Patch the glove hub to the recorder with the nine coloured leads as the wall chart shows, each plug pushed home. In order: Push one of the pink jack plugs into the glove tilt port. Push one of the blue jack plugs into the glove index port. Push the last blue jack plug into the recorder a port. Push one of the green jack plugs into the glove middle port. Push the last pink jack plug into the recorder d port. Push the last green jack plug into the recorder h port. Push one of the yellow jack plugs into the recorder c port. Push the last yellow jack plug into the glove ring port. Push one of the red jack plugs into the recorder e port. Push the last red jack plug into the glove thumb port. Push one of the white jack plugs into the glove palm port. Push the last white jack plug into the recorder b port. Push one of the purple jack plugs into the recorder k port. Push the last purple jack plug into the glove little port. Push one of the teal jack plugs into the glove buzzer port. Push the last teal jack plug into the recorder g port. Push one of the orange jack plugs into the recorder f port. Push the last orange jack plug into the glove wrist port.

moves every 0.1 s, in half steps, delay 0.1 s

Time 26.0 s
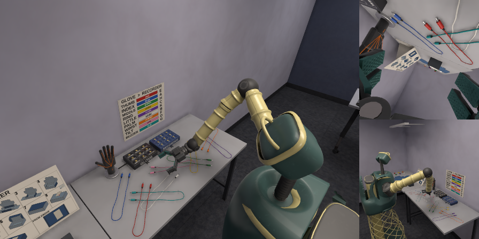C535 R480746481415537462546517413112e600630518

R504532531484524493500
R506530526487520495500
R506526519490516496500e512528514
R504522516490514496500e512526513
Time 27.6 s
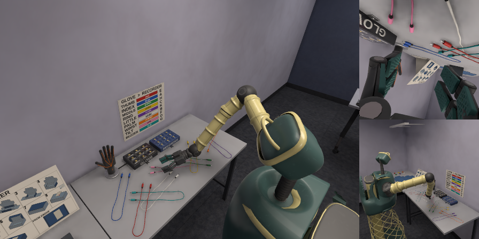C535 R477759490410537476526501403056e599643523

R465546504500500500500
R481538501
R494524502500500500500
R500510500
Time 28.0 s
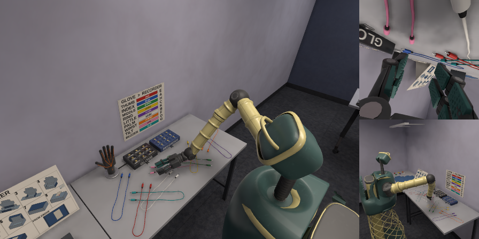C535 R472767491410537476526500404050e593650524

hold
hold
hold
R491508504499500503485
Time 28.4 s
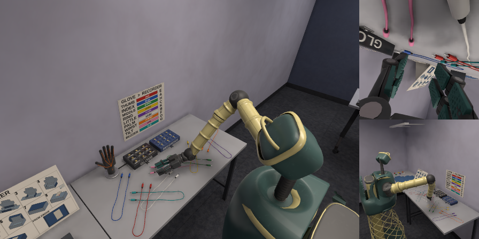C535 R472767491410537476526500404050e593650524

R484514509500498504500
R480518510500498504500
R480516510500498504500
R482516509498498505500
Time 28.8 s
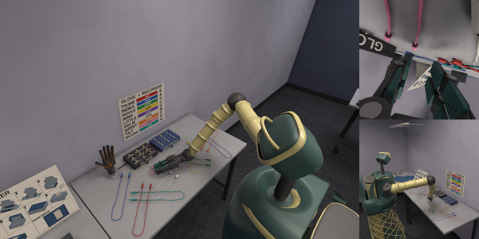C535 R468771493410534474528501404035e590656525

R482514509498500505500
R482518509498500505500
R480516510
R481518506499500503500
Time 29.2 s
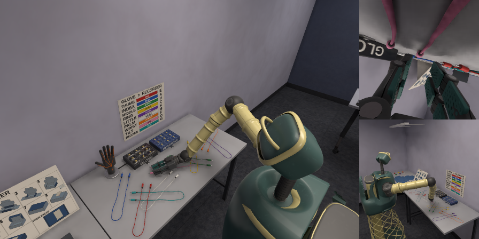C535 R464774495409531473528500404035e587661525

R480516499501500502500
R488516498
R497514499
hold
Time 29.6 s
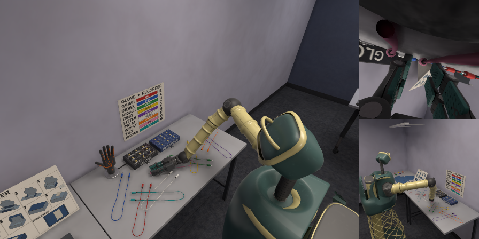C535 R461776495408529473528501404034e585665525

hold
R503506501
R506500500
R507500501
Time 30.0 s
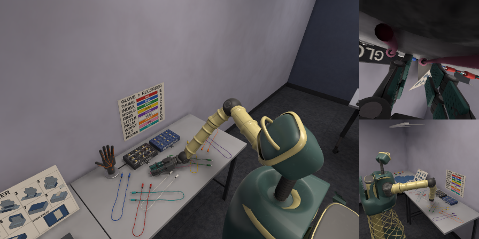C535 R461776495408529473528501404035e585664525

R504502500
R503504501
R503504501499500498466
hold
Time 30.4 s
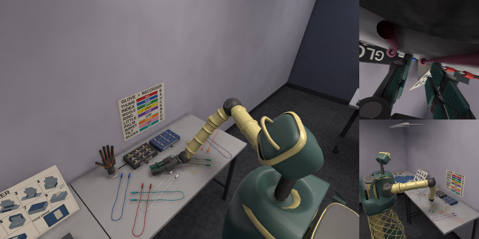C535 R462776496408529473528501404034e586664525

hold
hold
R498502496
hold
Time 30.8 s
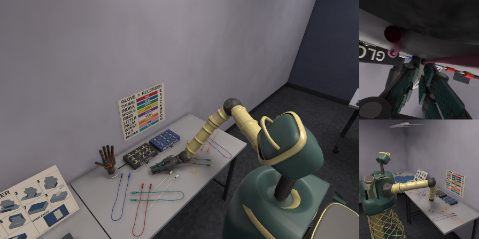C535 R462776496408530473528501404011e586664525

R498500496
R498488496
R501470497
R507442501
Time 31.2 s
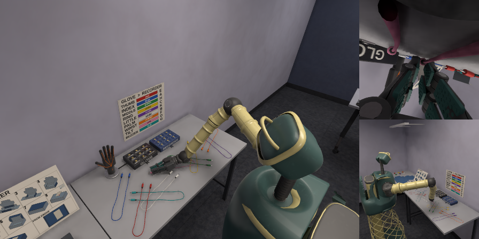C535 R462772496409530473528500404011e587662525

R518422508e535436496
R541420516501496497500
R562426520500492496500
R575430523500488496500
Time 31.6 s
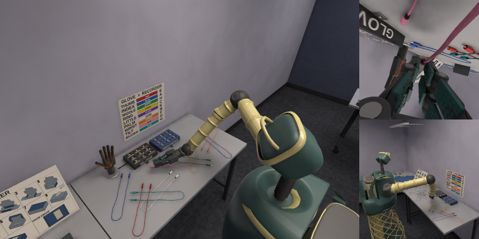C535 R471757499410532471530500405011e599646524

R575432525502486495500e556414479
R575434525503486492500e544406469
R575432523503484492500e539406462
R577432524503484492500e534408458
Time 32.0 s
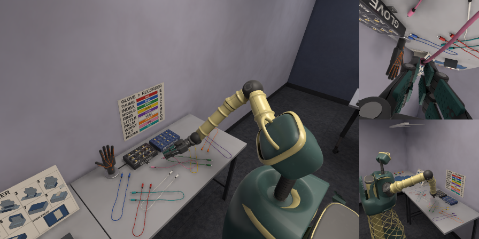C535 R488742504414537463540501408011e611627519

R578434526503486492500e530410453
R575434525501486493500
R573434524501484493500
R575434523503484492500
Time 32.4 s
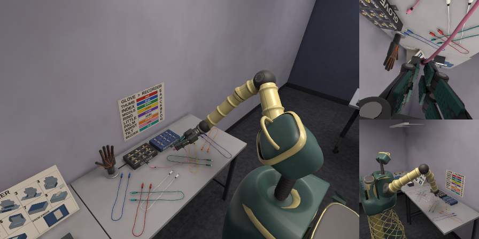C535 R505727510421542456549501413011e619609509

R575434523503484492500
R573432524504484494500e519436447
R571428525504486494500
R567424520503486492500
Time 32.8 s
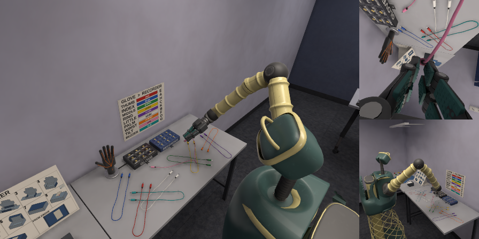C535 R521712516427547450557501418011e625595497

R561418516503484492500
R547410515504484494500
R533402512504484494500
R519396505504484494500
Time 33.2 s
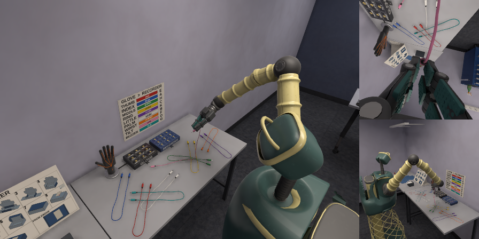C535 R533693519435552444566501425011e629584485

R510394503506486493500e491456441
R502392499506486493500e486460445
R497392497504484494500e489466453
R496394500505484496500e490472459
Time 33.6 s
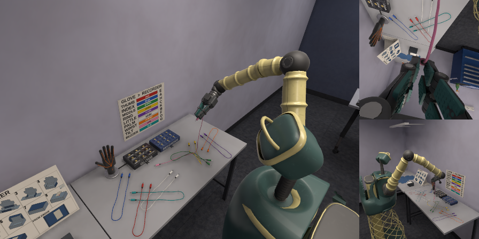C535 R534666519445558439574501433011e628575472

R496396500505486496500e490478461
R497394497505486496500
R497394497505486496500
R497394497505486496500
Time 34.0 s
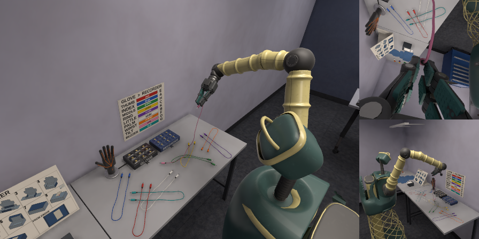C535 R534643519454562437581501441011e627570464

R497394499505486496500
R497396497505486496500
R497394497505486496500
R497394497505486496500
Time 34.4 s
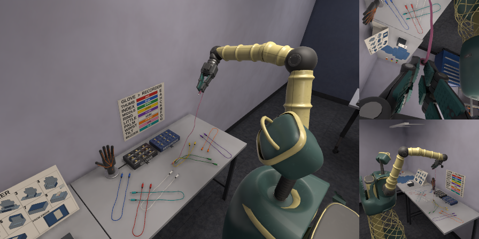C535 R534623519461566436586501449011e625567459

R497396497505486496500
R497404497506486498500
R497416497504486498500
R497438497503490497500
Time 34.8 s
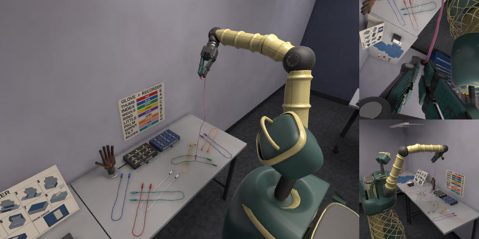C535 R534601518469570436591501458011e621567458

R497464499502494499500
R497484499
hold
hold
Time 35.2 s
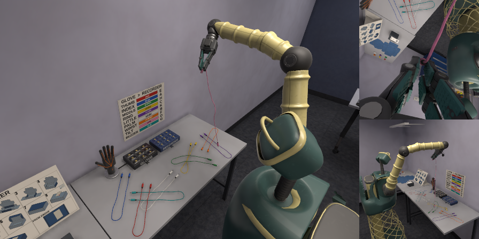C535 R534597518471571435592501460011e619567459

hold
hold
hold
hold
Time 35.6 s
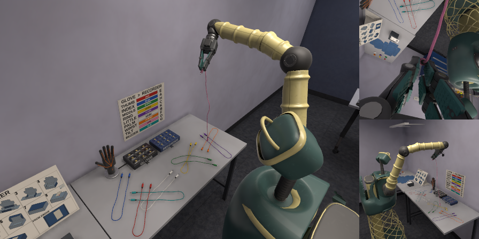C535 R533597518471571435592501460011e619568459

hold
hold
hold
hold
